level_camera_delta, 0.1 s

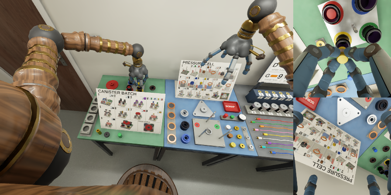R 423 485 538, 0 100 0, -95 0 31, 195, tips 0 -110 179, 109 0 179, 0 109 179, -109 0 179. L -58 740 647, 0 100 0, -32 0 95, 19, tips 0 19 178, 18 0 178, 0 -20 178, -20 0 179. Base. Camera 1720, 0 82 57, 100 0 0

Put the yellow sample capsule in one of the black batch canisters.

R499499500t500500500i500500500m500500500r500500500 L501502501501500499485t500491495i485499492m500513493r515501492 B500500500
